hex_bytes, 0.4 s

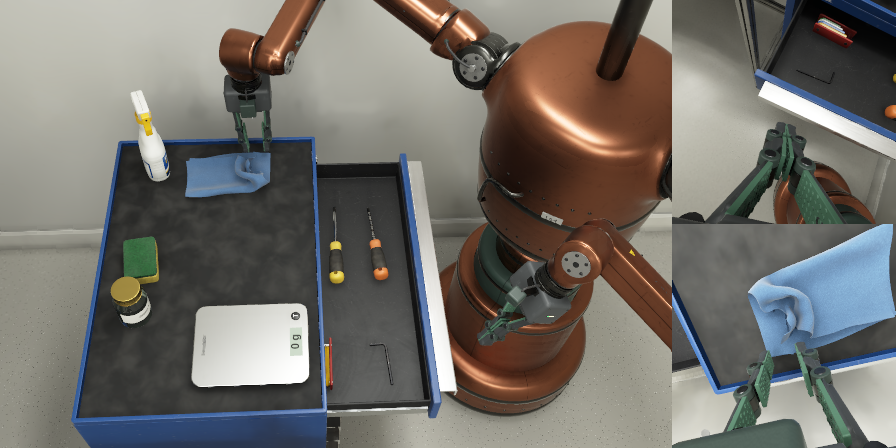R -154 1213 1104, 4 100 0, -100 4 -5, 33. L 314 1206 617, -42 90 -10, -23 0 97, 0. Camera 1369, 2 81 59, 100 -2 0

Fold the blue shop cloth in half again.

7EF80686C800800801C28801802800800800801FFF
